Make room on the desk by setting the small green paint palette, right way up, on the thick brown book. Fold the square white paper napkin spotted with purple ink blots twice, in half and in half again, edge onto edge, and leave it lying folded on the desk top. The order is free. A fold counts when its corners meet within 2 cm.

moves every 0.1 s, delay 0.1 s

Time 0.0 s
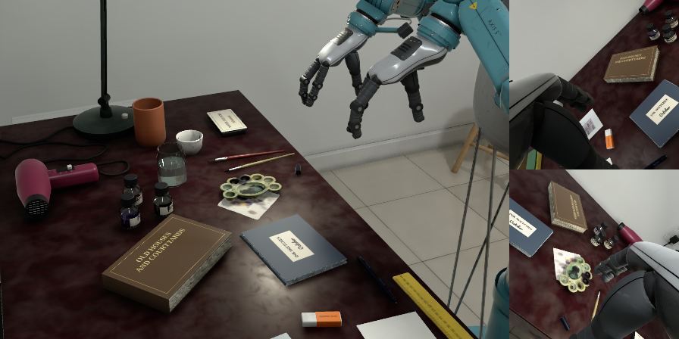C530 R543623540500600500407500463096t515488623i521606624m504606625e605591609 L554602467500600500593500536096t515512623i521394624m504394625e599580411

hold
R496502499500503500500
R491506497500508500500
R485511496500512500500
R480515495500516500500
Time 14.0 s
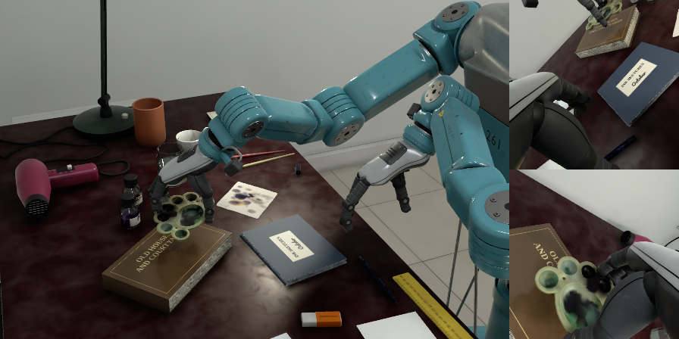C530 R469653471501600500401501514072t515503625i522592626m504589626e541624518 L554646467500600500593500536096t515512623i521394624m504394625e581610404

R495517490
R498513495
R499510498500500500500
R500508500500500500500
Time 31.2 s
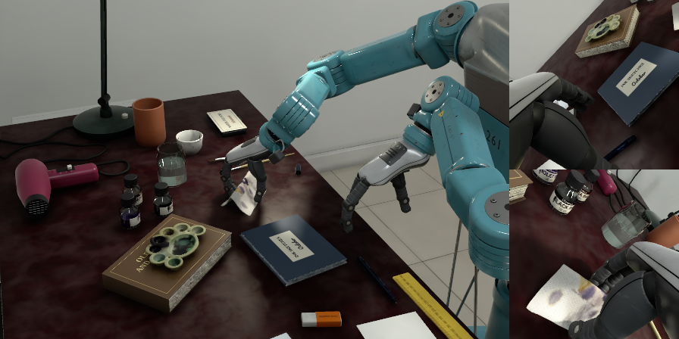C530 R497669520500600500411500546037t515519625i521570626m504572625e546625577 L554646467501600500593500536096t515512623i521394624m504394625e580611404

Rt500511500i500493500m500489500
Rt500512500i500494500m500495500
Rt500505500m500496500
Rt500505499i500497499
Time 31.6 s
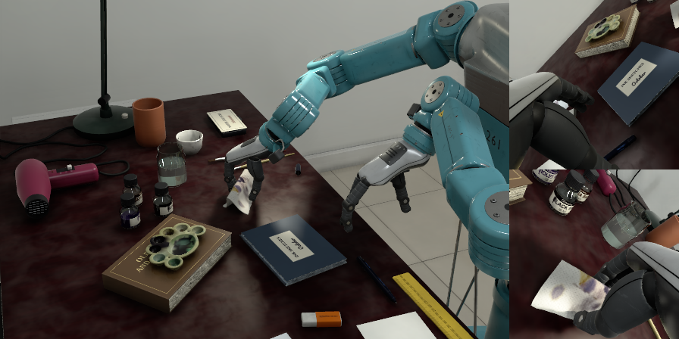C530 R497669520500600499411500546014t515532625i521561626m504560625e546625577 L554646467501600500593500536096t515512623i521394624m504394625e580611404

Rt500504498i500494498m500497499
Rt501508498i500492498m500496499
Rt501509498i500492498m500496499
Rt501507498
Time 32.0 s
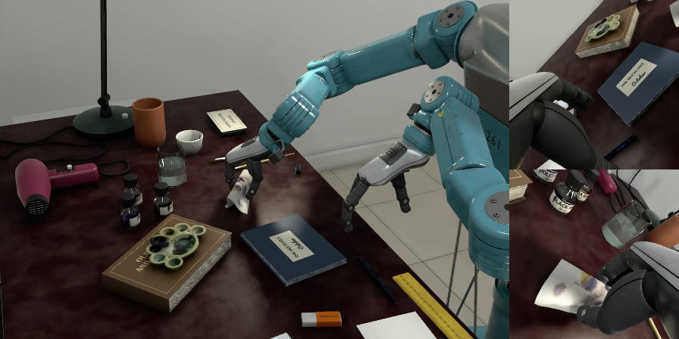C530 R497669520500600499411501546002t516538623i521554624m504556625e546626577 L554646467501600500593500536096t515512623i521394624m504394625e580611404

R500500500t500503499
Rt500501500i499498500
Rt499500500i499499500
R500500500t500499500
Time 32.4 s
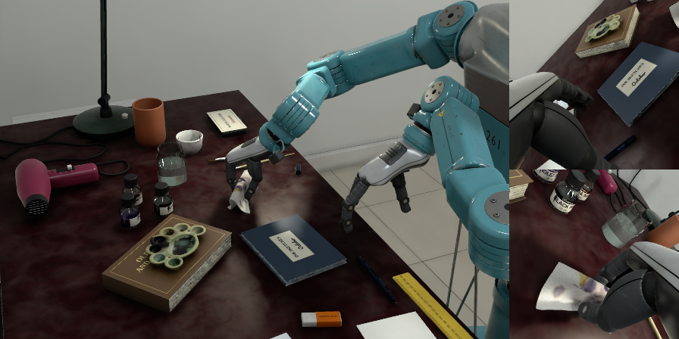C530 R497669520501600499411501546000t516539623i521553625m504555624e546626577 L554646467501600500593500536096t515512623i521394624m504394625e580611404

R500499500t500499500
hold
Rt500499501i501501501m500501501
R500499500
